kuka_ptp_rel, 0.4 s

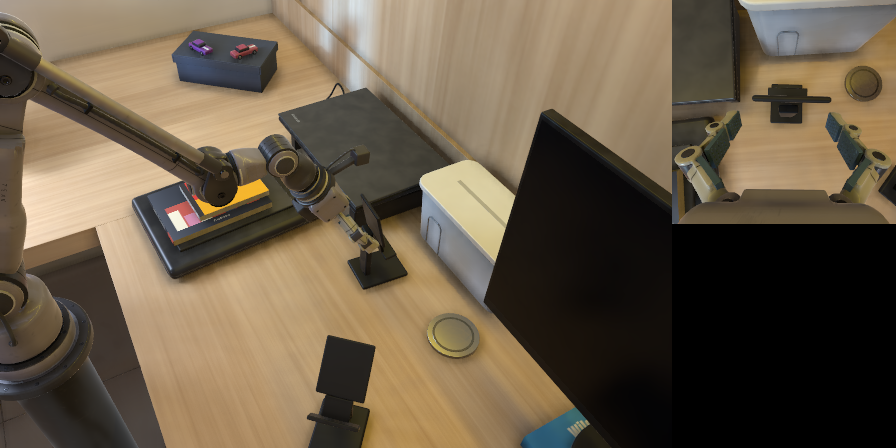R joints 1 23 140 -2 55 4, 542 -20 131, 57 -4 -82, -8 -100 -1, 106. Camera 174 -624 839, 33 62 -71, 89 -47 1

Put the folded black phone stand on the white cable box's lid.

PTP_REL {A1 0.55, A2 1.66, A3 -1.07, A4 0.24, A5 0.03, A6 -0.41}
